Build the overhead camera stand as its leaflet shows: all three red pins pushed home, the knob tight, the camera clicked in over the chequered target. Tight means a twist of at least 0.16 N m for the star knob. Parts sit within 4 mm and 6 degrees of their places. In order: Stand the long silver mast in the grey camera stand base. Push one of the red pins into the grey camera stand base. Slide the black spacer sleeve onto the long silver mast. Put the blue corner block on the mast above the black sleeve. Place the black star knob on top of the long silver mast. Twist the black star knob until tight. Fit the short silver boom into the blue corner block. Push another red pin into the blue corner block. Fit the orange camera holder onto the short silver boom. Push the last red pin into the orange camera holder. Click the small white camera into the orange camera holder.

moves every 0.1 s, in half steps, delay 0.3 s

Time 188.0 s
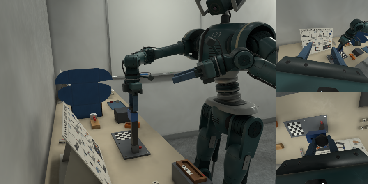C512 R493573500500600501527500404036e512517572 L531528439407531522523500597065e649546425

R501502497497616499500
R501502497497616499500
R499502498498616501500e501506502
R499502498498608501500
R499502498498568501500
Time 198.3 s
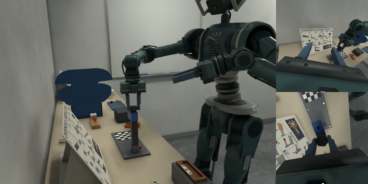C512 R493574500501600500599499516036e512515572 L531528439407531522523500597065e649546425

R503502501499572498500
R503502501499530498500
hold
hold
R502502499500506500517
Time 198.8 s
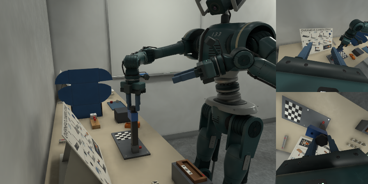C512 R493574500501600500580500439036e512517572 L531528439407531522523500597065e649546425

hold
hold
hold
R498494501
R498472501
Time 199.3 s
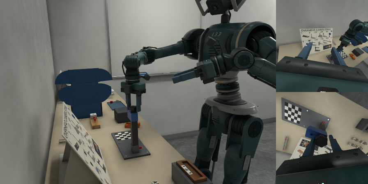C512 R493574500500600500578500437051e512517572 L531528439407531522523500597065e649546425

R498446501
R490426495e496456495
R476414492
R457406486
R444402480
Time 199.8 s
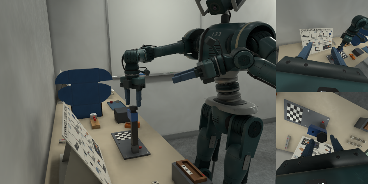C512 R493566500501600500578500437053e512514572 L531528439407531522523500597065e649546425

R439404479
R444412480
R456430484
R468450488
R481474494501500502500
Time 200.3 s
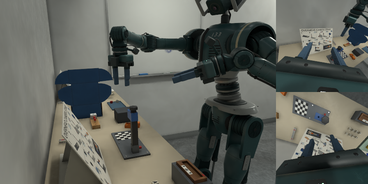C512 R480541495501600500578499437053e514500562 L531528439407531522523500597065e649546425

R493490498
hold
hold
hold
hold
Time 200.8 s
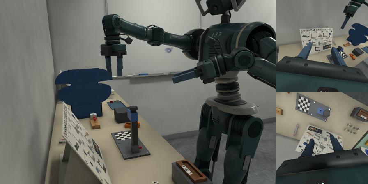C512 R475532493501600500578499437053e524491548 L531528439407531522523500597065e649546425

R500502500 L500502500
R500510500e500506500 L500508500e500508500
R500520500e500518500 L500520500e500518500
R500530500e500530500 L500530500e500530500
R500540500e498538501 L500540500e500538500
R500548500e497546503 L500548500e501546502
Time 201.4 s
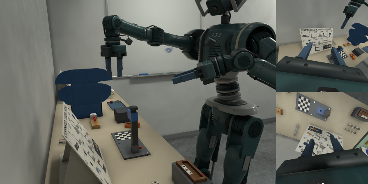C512 R474533493501600500578499437053e523491548 L531529439407531522523500597065e649547425

R500554500e494552506 L500554500e502550506
R500552500e497548503 L500550500e501548504
R500544500e500542500 L500544500e500544500
R500542500e500544500 L500544500e500542500
R500540500e500542500 L500540500e500542500
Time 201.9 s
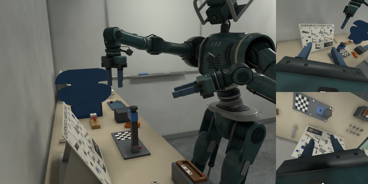C512 R474544493501600500578499437053e523502549 L531540439407531522523500597065e649558426

R500542500e500542500 L500542500e500542500
R500542500e500542500 L500542500e500542500
R500540500e502542499 L500540500e499540498
R500540500e500540500 L500540500e499540498
R502542499e500542500 L500542500e500542500
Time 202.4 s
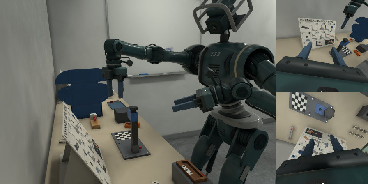C512 R474557493501600500578499437053e523514549 L531554439407531522523500597065e650569426

R500542500e500542500 L500542500e500542500
R500540500e500542500 L500540500e500542500
R500542500e500542500 L500542500e500542500
R500542500e500542500 L500542500e500542500
R500542500e500542500 L500542500e500542500
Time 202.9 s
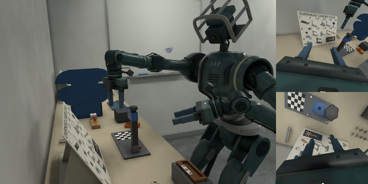C512 R474569493501600500578499437053e523526549 L531565439407531522523500597065e650581426

R500542500e500540500 L500540500e500542500
R500540500e502540499 L500540500e499540498
R500532500e504536494 L500532500e496538495
R500522500e506528494 L500522500e496530495
R500510500e503514497 L500512500e499514496
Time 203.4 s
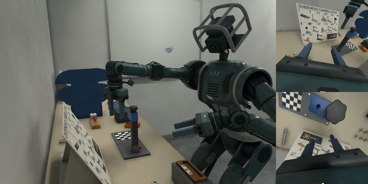C512 R474580493501600500578499437053e523537549 L531576439407531522523500597065e650592426

Le500504500
L500502500
hold
hold
R498502501500498500503
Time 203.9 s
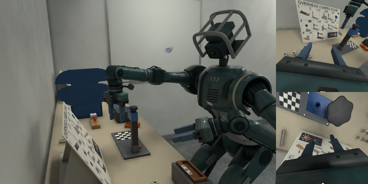C512 R474584493501600500578499437053e524543548 L531580439407531522523500597065e649598425

R494498506501492504500
R486492514502482506496
R476484521501472510500
R471480525500462513500
R464478530501454515500
R459478534504448516500
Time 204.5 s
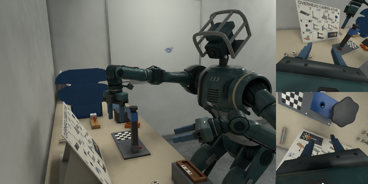C512 R473583495499600501582501442053e522542549 L531580439407531522523500597065e649598425

R456486537507446519500
R455498540507446519500
R453512540509446518500
R453518540511446519500e480508556
R455522540514448521500e484506555
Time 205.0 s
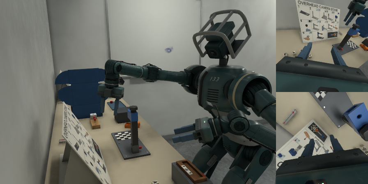C512 R463578503484599499597516482052e516541561 L531580439407531522523500597065e649598425

R455520540514448521500
R453520540516448520500
R453520540518448519500
R454522538520450520500
R456522537521450522500
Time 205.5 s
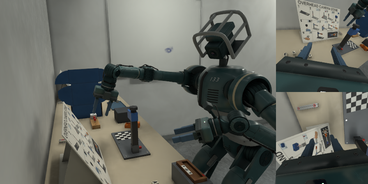C512 R450582514467594497589532532052e511543576 L531580439407531522523500597065e649599425

R458524536523452522500
R458528536525452521500
R461530533525452521500
R461532533525454523500
R462536531528456524500e498512530
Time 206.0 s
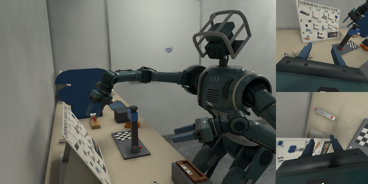C512 R438588525451587494556536574052e508547588 L531580439407531522523500597065e649598425

R466538529530456523500
R471540525531458521500
R473544525531462521500
R475542520526468518500
R478540514520474514500
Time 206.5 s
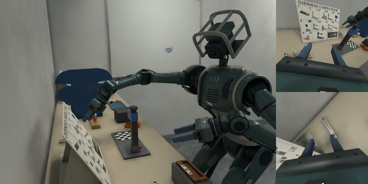C512 R429596532439578491517524596052e508551597 L531580439407531522523500597065e649598425

R481538507512484509500
R485534501
R493524498
R497512499
hold
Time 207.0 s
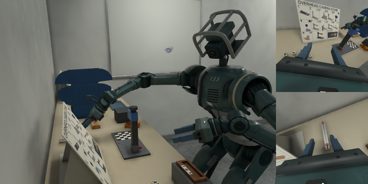C512 R421608538429570488484500599052e508557600 L531580439407531522523500597065e649598425

R500502500
hold
hold
R492520507500502500500
R485538512
R484548510500502500500
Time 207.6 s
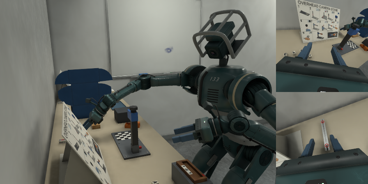C512 R420612538429570488484500599052e508559599 L531580439407531522523500597065e649598425

R484546504
R485542499
R487536498
R493522498
R498508501
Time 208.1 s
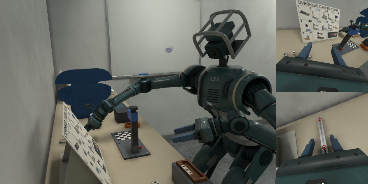C512 R417621540429570489485500599052e508564596 L531580439407531522523500597065e649598425

hold
R500500500500502500460
R500500500500502500460
R500500500500500500460
R500500500500500500467
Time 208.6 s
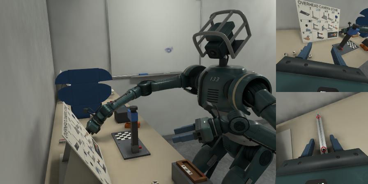C512 R415626539429570489485500599052e509567592 L531580439407531522523500597065e649598425

hold
hold
hold
hold
hold
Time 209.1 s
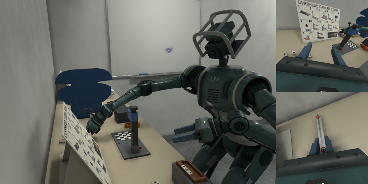C512 R415626539429570490486500599019e509567592 L531580439407531522523500597065e649598425

hold
R500496500
R500478500
R500458500
R500452500e497468510
R499458503
R499474503
hold
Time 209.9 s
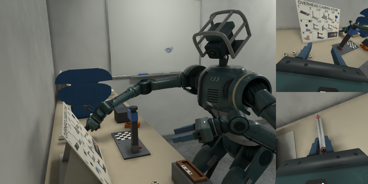C512 R415622539429570490486500599019e508565593 L531580439407531522523500597065e649598425

hold
hold
R504496499491504499500
R506490500483512495500
R509484501475518490500
R511480500468524488500
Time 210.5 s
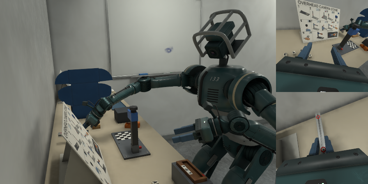C512 R415616539429570490486500599019e508561594 L531580439407531522523500597065e649598425

R515478501462528484500
R517474500457532481500
R517472500457534479500
R519472500457536479500
R519474500458536477500
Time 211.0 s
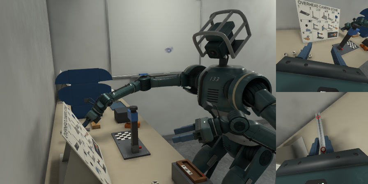C512 R418612539433573485505525597019e508560599 L531580439407531522523500597065e649598425

R517474500460536476500
R517472500460538476500e502488516
R519472500461538476500
R519472500463538473500
R519474500463538473500
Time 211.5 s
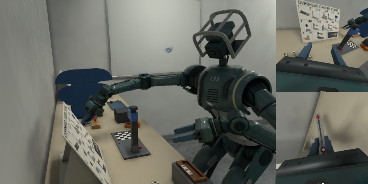C512 R422605539441577476539553575019e509560604 L531580439407531522523500597065e649598425

R522476501465538472500
R523476500466538470500
R523478500466540470500
R524480502468540469500
R527480503469540467500
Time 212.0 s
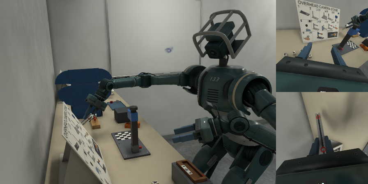C512 R428597539451581467576558529019e509558609 L531580439407531522523500597065e649598425

R528480501469540467500
R530482500471540466500e504496516
R530482502473540465500e504490518
R529480503475540465500
R529480503476540464500
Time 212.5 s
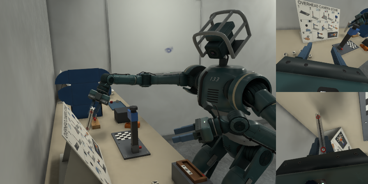C512 R435591539461582459592534482019e510558612 L531580439407531522523500597065e649598425

R529480503476540462500
R530480502476540462500
R530482502480540461500
R529480503481540460500
R528480501481540458500
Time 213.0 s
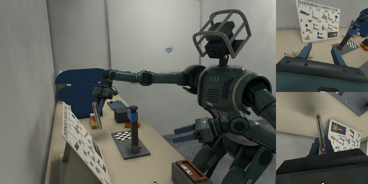C512 R443586540472583451583495444019e512557617 L531580439407531522523500597065e649598425

R528480501483540457500
R530482502485538459500
R530480502485540459500
R529480503486540456500e505490513
R529480503488538455500
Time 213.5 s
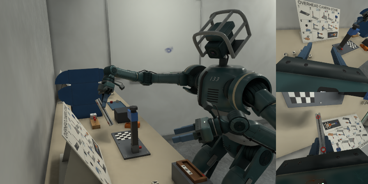C512 R451581540484582445548457423019e512557619 L531580439407531522523500597065e649598425

R529480503490538455500
R530480502492538454500
R529480503492538454500
R529482503494538453500
R531488504496538453500
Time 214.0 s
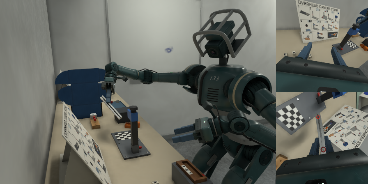C512 R459576541496579439496439421019e514555622 L531580439407531522523500597065e649598426

R533492503498536452500
R533498503498536452500
R531502504498536452500e508498516 Le499500498
R533504503500534451500
R533504503501534451500
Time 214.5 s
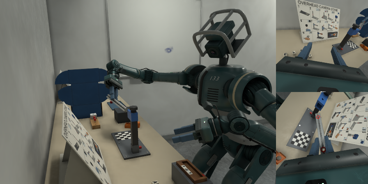C512 R467572542507576435445449434019e515555625 L531580439407531522523500597065e649598426

R531508504504530452500
R527510503504528458500
R523514500503522467500
R518520498502516476500
R511528494501508485500
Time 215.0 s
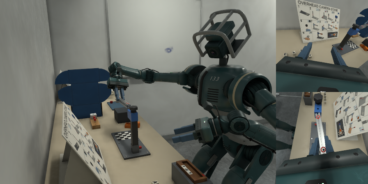C512 R476573542519570431411482458019e517555630 L531580439407531522523500597065e649598425

R506532492
R502524495
R501514497
hold
R500502500
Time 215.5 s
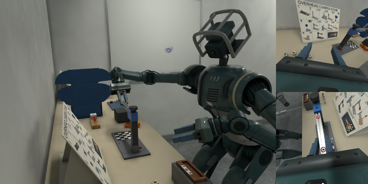C512 R480578542524567430405501469019e518558631 L531580439407531522523500597065e649598425

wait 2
R500500500
hold
R501500497500502500500
R502500495
R506498492501504502500
R504498488
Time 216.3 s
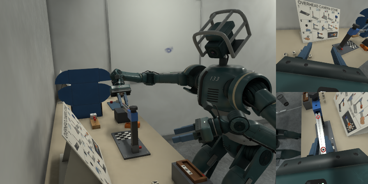C512 R480581541524567430405501469019e518559631 L531580439407531522523500597065e649598425

R504498488
R504500488
R504498488
R504500488
R504500488
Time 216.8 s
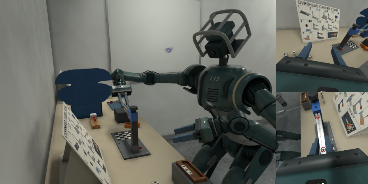C512 R481581539522568430404500471019e518559631 L531580439407531522523500597065e649598425

R502500493
hold
hold
R505498485
R509498471e494492489
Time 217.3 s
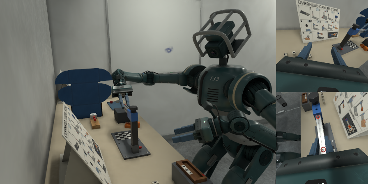C512 R482581536522568430404500471019e517559630 L531580439407531522523500597065e649598425

R510500469
R508500476
R506498481
R505498483
R502500489
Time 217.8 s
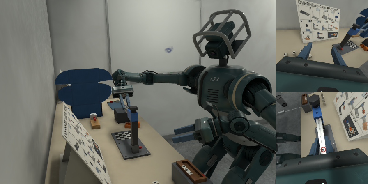C512 R483581531522568430404500471019e516558628 L531580439407531522523500597065e649598425

hold
hold
R502502495500500500518
hold
hold
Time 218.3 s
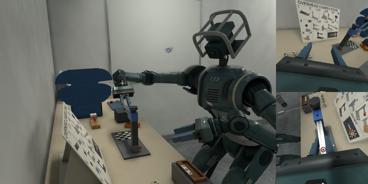C512 R484580528522568430404500471019e515558626 L531580439407531522523501597065e649598425

hold
R499496503
R497476510
R494454519500502500516
R484440531500504500500
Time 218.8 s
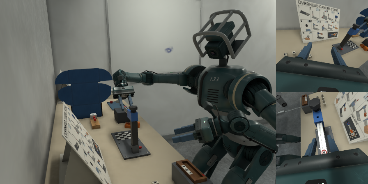C512 R484581528522568430404500471037e515558625 L531580439407531522523500597065e649598425

R472438542502508499500
R454448561506518500500
R438460575508526499500
R429484585508528499500e516480526
R425506588508530499500
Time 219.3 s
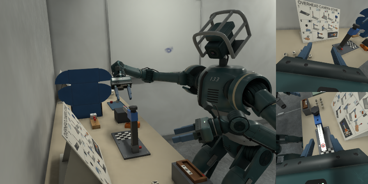C512 R481569534520568430403501474053e516554627 L531580439407531522523500597065e649598425

R425522588509530501500
R427532588507530502500
R427536586504528501500
R427536586504528501500
R429542585504530501500
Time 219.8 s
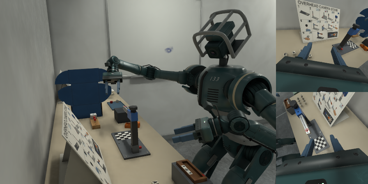C512 R461567559500574433400502502053e520550634 L531580439407531522523500597065e649598425

R432550582505532502500
R436562576503532503500e505510509
R440570570501530502500
R449570559501526502500
R462566541501520502500
